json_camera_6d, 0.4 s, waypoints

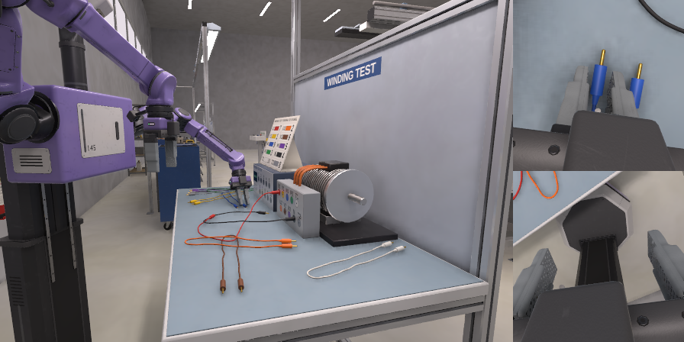R -251 -16 768, 1 99 14, -14 14 -98, 94. L -57 145 1318, 19 92 -33, -93 6 -36, 22. Base. Camera 351, -1 -99 -14
{"right": {"position": [-0.251, -0.016, 0.768], "rotation": [0.990, 0.013, -0.142, -0.142, 0.143, -0.979], "gripper": 0.094}, "left": {"position": [-0.057, 0.145, 1.318], "rotation": [0.314, -0.379, -0.871, -0.930, 0.061, -0.362], "gripper": 0.022}, "base": [0.000, 0.000, 0.000]}

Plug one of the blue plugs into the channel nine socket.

{"right": {"position": [-0.251, -0.016, 0.768], "rotation": [0.990, 0.013, -0.142, -0.143, 0.143, -0.979], "gripper": 0.094}, "left": {"position": [-0.057, 0.145, 1.318], "rotation": [0.314, -0.379, -0.871, -0.930, 0.061, -0.362], "gripper": 0.000}, "base": [0.000, 0.000, 0.000]}
